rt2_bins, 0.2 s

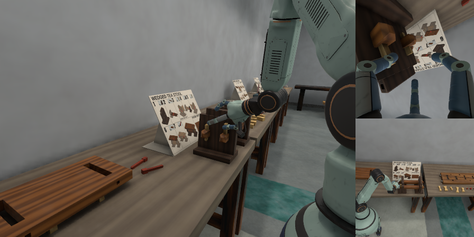R 375 -388 192, 82 -31 -48, 57 45 69, 81, tips 0 -49 147, 42 24 147, -42 24 147. Base. Camera 90 404 399, 51 -83 -25, -85 -53 4

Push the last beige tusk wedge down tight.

0 128 131 127 128 128 128 109 128 128 128 128 128 128 128 128 128 128 128 128
